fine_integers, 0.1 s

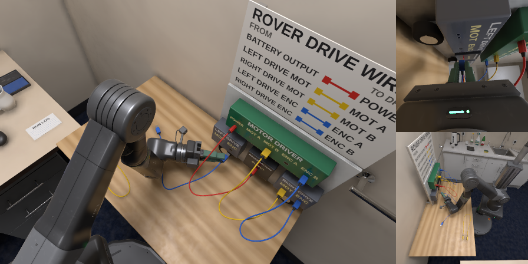R 193 -576 110, -57 -82 0, 0 0 100, 13. Camera -67 -296 843, 45 -30 -84, -47 -88 6
19316,-57557,10968,15172,-4730,-4772,1279

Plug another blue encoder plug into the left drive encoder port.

19704,-57927,11049,15200,-4678,-4727,0
